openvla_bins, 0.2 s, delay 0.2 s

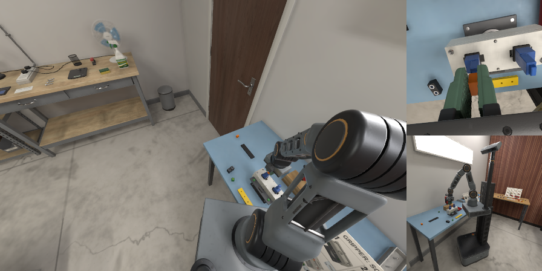R 335 169 661, 12 58 80, 43 70 -57, 12. Base. Camera 1617, 0 -63 -77

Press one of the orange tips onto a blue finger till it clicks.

128 126 126 128 128 128 0 128 128 128
